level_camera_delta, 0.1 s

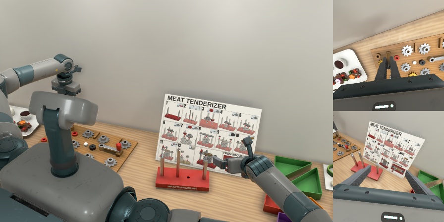R 268 941 1075, -14 55 83, 99 0 17, 128. L -435 1055 1513, -1 100 0, 91 1 -42, 12. Base. Camera 1169, 1 57 82, 100 -2 0

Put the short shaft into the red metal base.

R500500500500500500500 L502482500500499499488 B500500500
